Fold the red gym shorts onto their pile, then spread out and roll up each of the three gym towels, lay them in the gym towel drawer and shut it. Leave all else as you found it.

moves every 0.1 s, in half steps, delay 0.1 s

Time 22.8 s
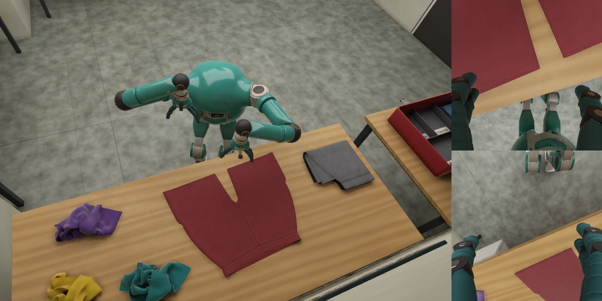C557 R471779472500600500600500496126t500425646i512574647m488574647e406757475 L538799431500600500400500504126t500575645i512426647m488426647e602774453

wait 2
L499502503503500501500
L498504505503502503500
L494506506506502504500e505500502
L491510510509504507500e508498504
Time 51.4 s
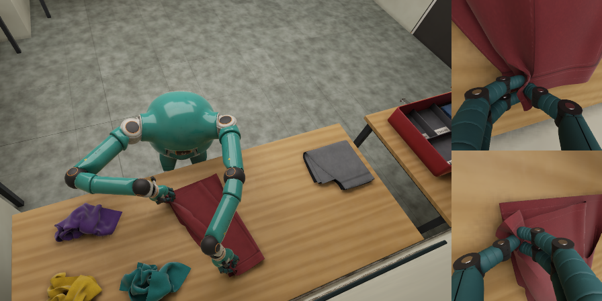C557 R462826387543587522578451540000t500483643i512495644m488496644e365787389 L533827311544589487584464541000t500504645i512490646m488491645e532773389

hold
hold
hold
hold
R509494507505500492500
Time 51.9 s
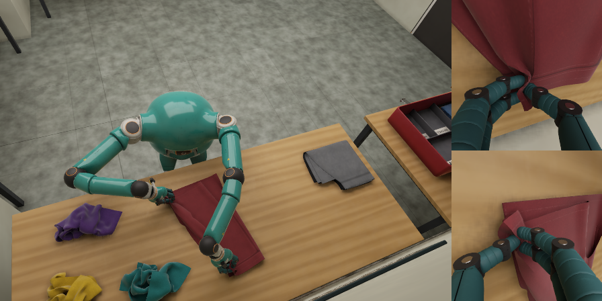C557 R461827387545587522577450540000t500483643i512495644m488496644e363789391 L533827311545588487584463541000t500504645i512490646m488491645e531774389

R516488515511500483500
R519484517514502480500
R521484516512502479500
R521494516510500481500
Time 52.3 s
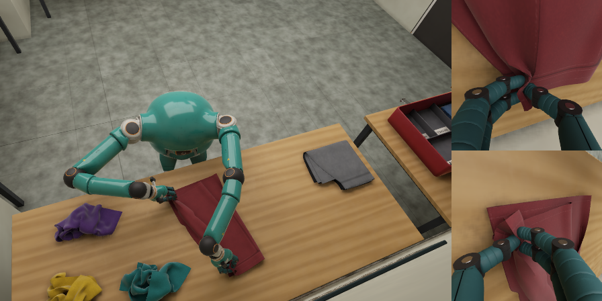C557 R465824389555579528570439535000t500483643i512495644m488496644e362791392 L533827311545588487584463541000t500504645i512490646m488491645e531774389

R520504514509500484500
R519510512508500487500
R519512512508500487500t500522490
R521510512507500485500
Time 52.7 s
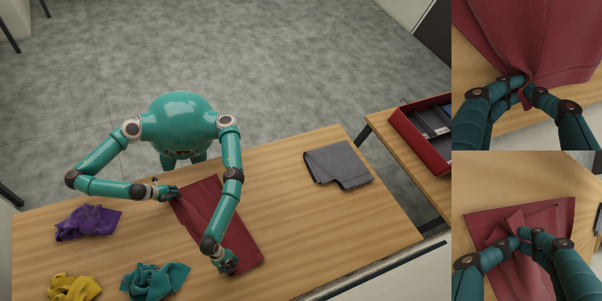C557 R469825392563570532563429532000t500483643i512495644m488496644e361796392 L533827311545588487584463541000t500504645i512490646m488491645e531774389

R519510510506500487500
R511506507504500492500
hold
hold
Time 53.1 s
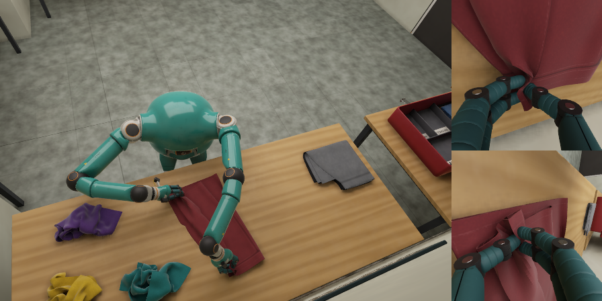C557 R473827394568564535557423529000t500483643i512495644m488496644e361801393 L533827311545588487584463541000t500504645i512490646m488491645e531774389

hold
hold
hold
R500502500
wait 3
R508476504499500504500e511478490 L508488504501498504500
R517450507496500508500e524462479 L515476507501496508500
R522440509493500511500e535452474 L518468508500494511500
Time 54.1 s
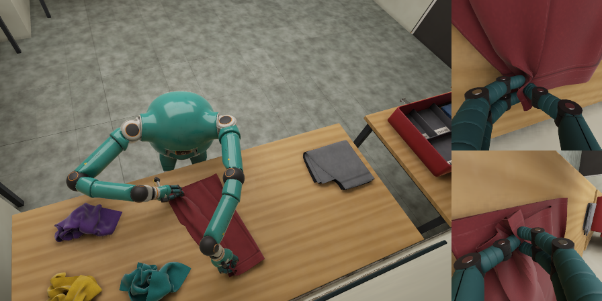C557 R473825394568565535558424529000t500483643i512495644m488496644e362799392 L533826312544589488584464541000t500504645i512490646m488491645e531773389

R523442511493500511500 L516466509500494513500
R520440510493500511500 L515464507500496513500
R522442509495500510500 L516470509500496511500
R530446513495500510500 L519472510499496509500
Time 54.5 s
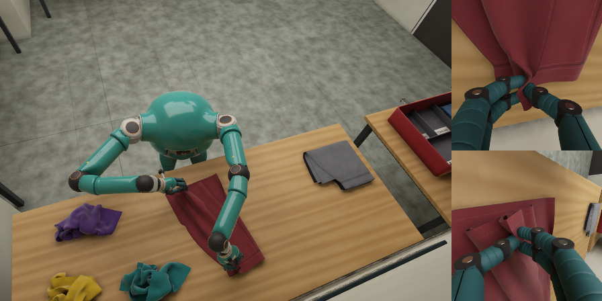C557 R478812397562572531564431533000t500483643i512495644m488496644e369789387 L537819313537592490585471544000t500504645i512490646m488491645e537769391

R538452518493500511500 L520474510499498509500e526476512
R544454520494500513500 L520476510499500509500
R544452520494500513500e567442486 L521476512499500509500
R544452520493500511500e563440492 L521476512499500509500
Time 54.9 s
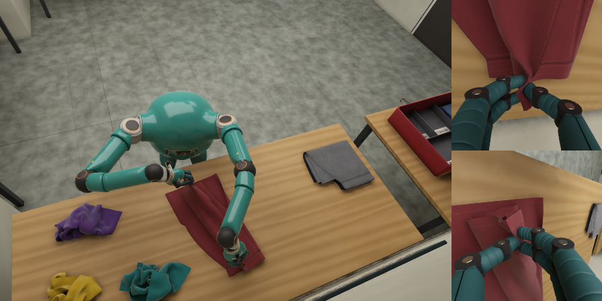C557 R485802400555578528570438536000t500483643i512495644m488496644e382779382 L541814316531595489586477546000t500504645i512490646m488491645e543765393

R541452519493500511500 L521478512499500509500
R541452519494500513500 L521476512498500507500
R541456519494500513500 L523478511498500507500
R544462520493500511500 L523480511498500507500
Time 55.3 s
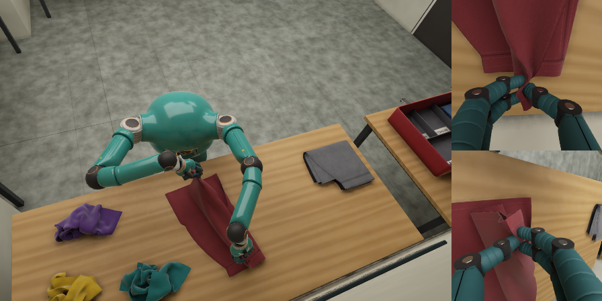C557 R494791404548584524575446538000t500483643i512495644m488496644e396767381 L545809318525596488587483546000t500503645i512490646m488491645e549762396

R542468521495500508500 L521484512498498507500
R542472521495500508500 L519486510500498506500
R542474521495500510500 L520486510500500506500
R542474523495500510500 L520486510498500507500
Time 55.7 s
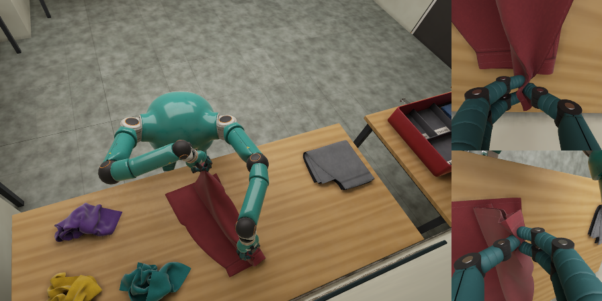C557 R503784408541589521579454541000t500483643i512495644m488496644e410758383 L550805320520597488588488547000t500503645i512490646m488491645e555760399

R542474523495500510500e558458526 L523484511498500507500
R542474523493500509500 L521484512500500506500
R539476520495500508500 L519486510500500506500
R524484513 L511494507
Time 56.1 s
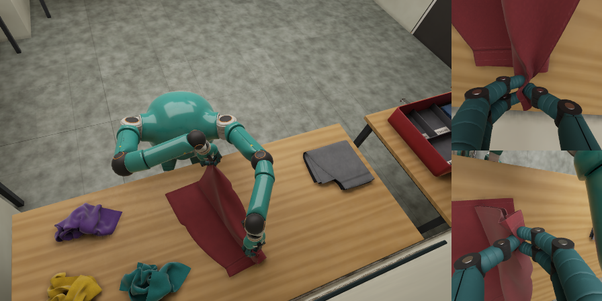C557 R512779413534593517582462542000t500483643i512495644m488496644e424749388 L555801323515598487588493547000t500503645i512490646m488491645e560758402

R508494504498500501500
hold
hold
hold
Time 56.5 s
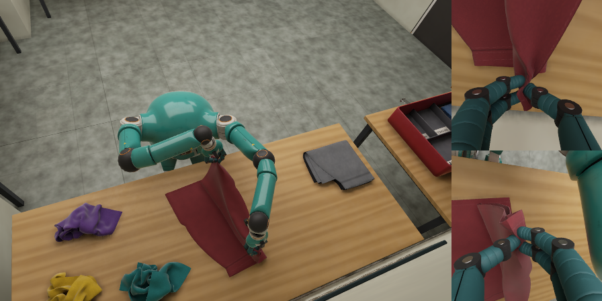C557 R515777414531594516583465543000t500483643i512495644m488496644e428747390 L556801323513598487588494547000t500503645i512490646m488491645e561758403

hold
R500498500
hold
hold
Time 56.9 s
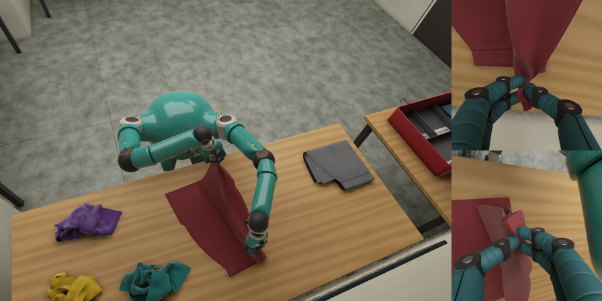C557 R515777414532594516583465543000t500483643i512495644m488496644e428747390 L556801324513598487588494547000t500503645i512490646m488491645e561758403

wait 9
R512488504 L510494505499500503500
R525478510502500499500 L521488512497500503500
R533474514 L526484514498500505500
R532476512 L524486515498500505500
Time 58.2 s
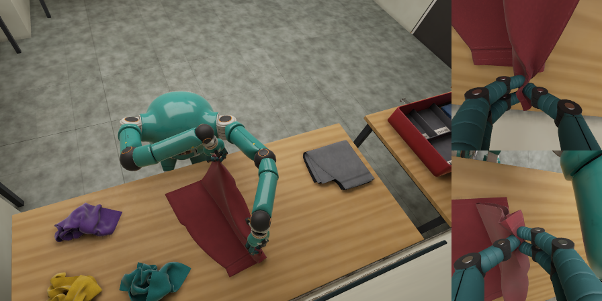C557 R518774415532593516583464543000t500483643i512495644m488496644e431746392 L558800325512598486588496547000t500503645i512490646m488491645e564758404

R529476509501502497500 L524486513498500505500
R527478509 L521486512
R517486507 L513492508499500503500
hold
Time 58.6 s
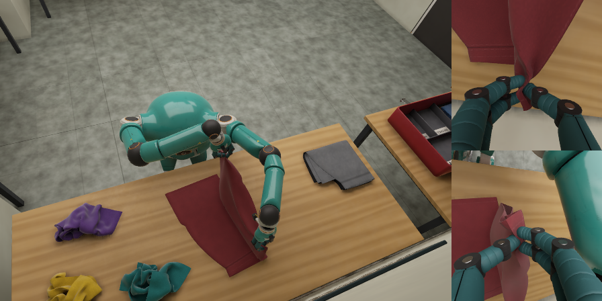C557 R525769418533593517583463542000t500483643i512495644m488496644e438744396 L563796327509598485588500547000t500503645i512490646m488491645e568757408

hold
hold
hold
hold
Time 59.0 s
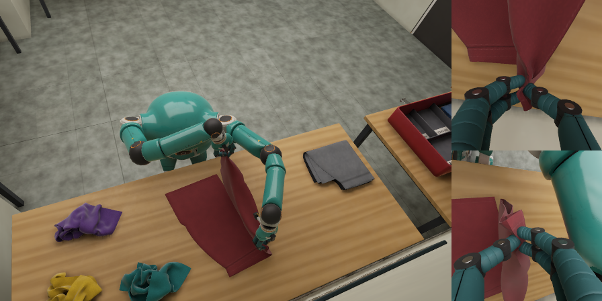C557 R525768418533593517583463542000t500483643i512495644m488496644e438744396 L564796328508598484588500547000t500503645i512490646m488491645e569757408

L498500501
hold
hold
hold
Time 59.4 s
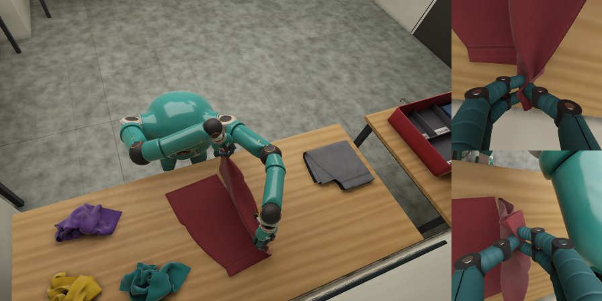C557 R525769418533593517583463542000t500483643i512495644m488496644e438744396 L563796328508598484588500547000t500503645i512490646m488491645e569757408

hold
hold
hold
hold
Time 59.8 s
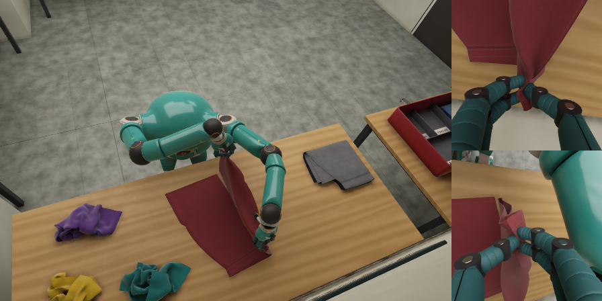C557 R525769418533593517583463542000t500483643i512495644m488496644e438744396 L563796328508598484588500547000t500503645i512490646m488491645e569757408

hold
hold
hold
hold
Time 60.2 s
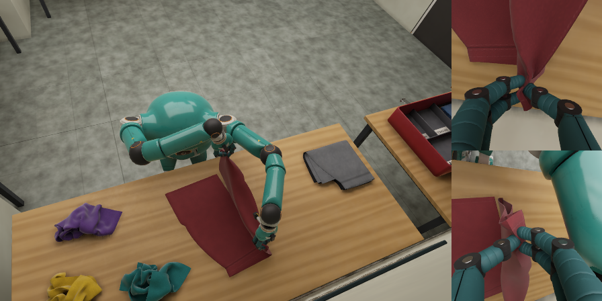C557 R525769418533593517583463542000t500483643i512495644m488496644e438744396 L563796328508598484588500547000t500503645i512490646m488491645e569757408

R490508495 L495504498
R480516492499498498500 L489506493501500497500
R474518488 L486508490
R473516489e469508484 L487508492
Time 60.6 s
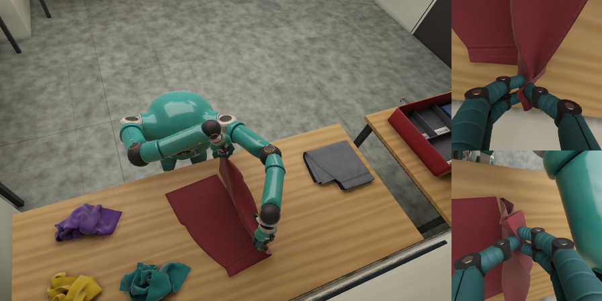C557 R523770417533593517583463542000t500483643i512495644m488496644e436745395 L562797327509598485588500547000t500503645i512490646m488491645e568757408

R475516490e469506486 L489508493
R475518490502500499500e469508486 L487506494501500497500
R472518487e466514482 L484508491e482496492
R469516486501500497500 L479512488501500496500
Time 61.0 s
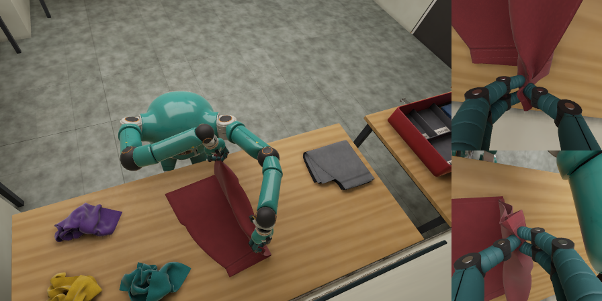C557 R518774415534592517582462543000t500483643i512495644m488496644e429747391 L560799326510598485588498547000t500503645i512490646m488491645e566758406

R470514487501500497500 L479510488501500496500
R469516486501500497500 L480512490501500496500
R469516484501500497500 L481514490501500496500
R467518486501500497500 L481514488502500495500
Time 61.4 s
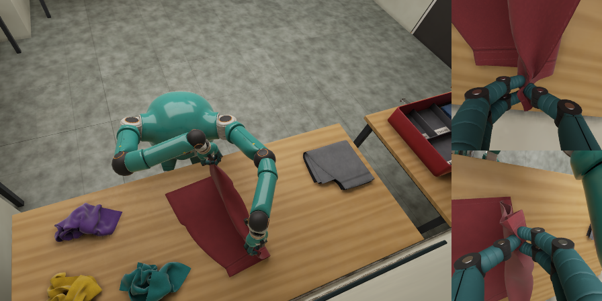C557 R511778412536592518581460542000t500483643i512495644m488496644e421751387 L555801323513598486588495547000t500503645i512490646m488491645e562758403

R467518486503500497500 L479512488502500495500
R469516486 L479512488501500496500
R469518486501500497500 L481514490501500496500
R468522488502500495500 L484514491500500494500
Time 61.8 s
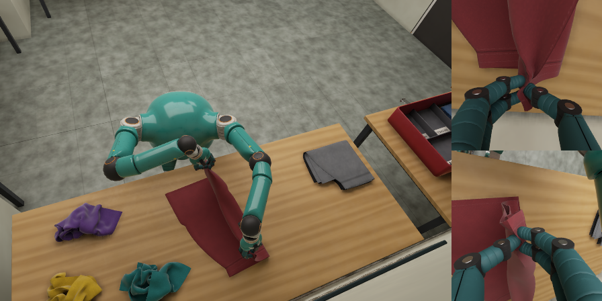C557 R504782408538590519580457541000t500483643i512495644m488496644e413755384 L551804321516598487588491547000t500503645i512490646m488491645e557759400

R467524486502500495500e452522492 L484514491500500494500
R469526484502500495500e453522494 L486514490500500494500
R469526486503500497500 L486514490500502494500
R469524486503500497500 L484514491500502494500
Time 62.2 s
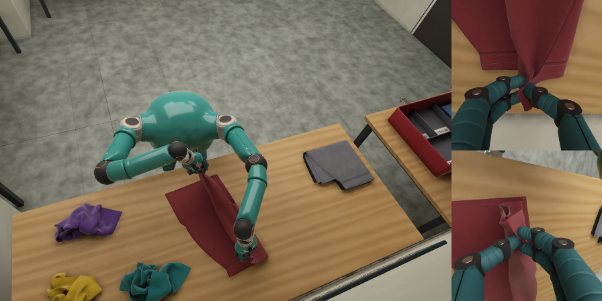C557 R497787405542589521579454541000t500483643i512495644m488496644e404760382 L548807319521597487587487547000t500503645i512490646m488491645e553761398

R469524484502500495500 L484514491502500495500
R469522486502500495500 L487512492501500496500
R482514492 L490508495501500496500
R495504498
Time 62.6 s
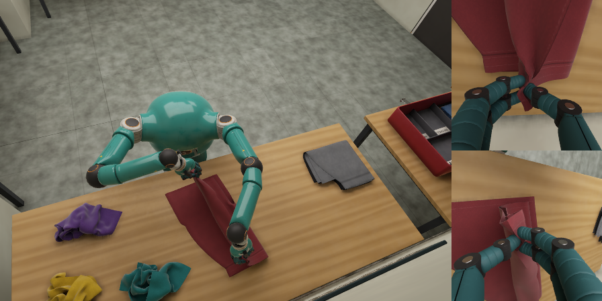C557 R491792402545587522577450540000t500483643i512495644m488496644e394767381 L544810317525596488587483546000t500503645i512490646m488491645e549763396

hold
R500500500
hold
hold
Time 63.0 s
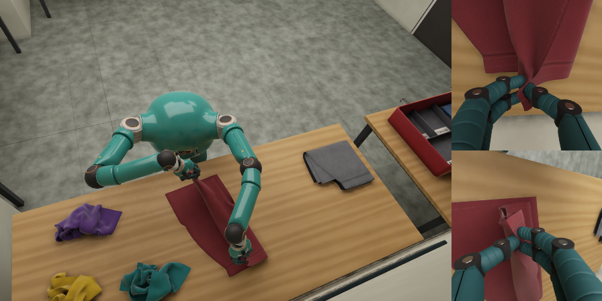C557 R490792402545586523577450540000t500483643i512495644m488496644e394767381 L544810317526596488587482546000t500503645i512490646m488491645e548763395

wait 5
R487514494502500495500 L495506498501500497500
R477526489505500490500 L492512496502500493500
R471532485507500489500 L488514496503502490500
R472532487507498489500 L490514495503502490500
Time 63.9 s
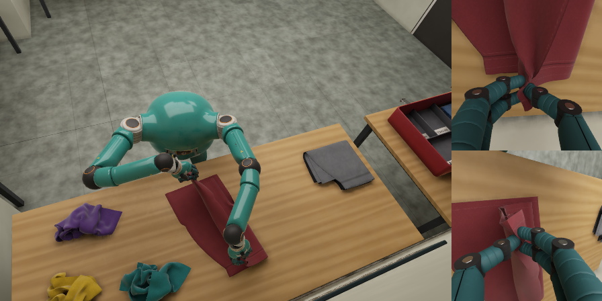C557 R488795401548584524575446539000t500483643i512495644m488496644e389771381 L543812317528595489587480546000t500503645i512490646m488491645e546764394

R473532489505500490500e450534509 L490514497501500491500
R472532487505500490500e452532513 L492514496501500491500
R472532487505500490500e454534514 L490512497503502490500
R474532488505500490500e457532516 L490514495503502490500
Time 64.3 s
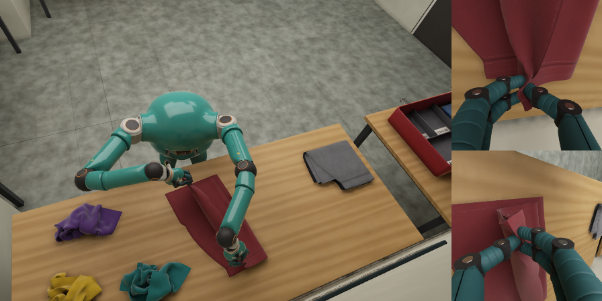C557 R482802398554579527570439537000t500483643i512495644m488496644e379779383 L541815316534593490585474545000t500503645i512490646m488491645e542765393

R478532491505500492500 L490514495501500491500
R482534492507500491500 L492516496501500491500
R484532491507500489500 L493516498500502489500
R482532492505500490500 L493516498500502489500
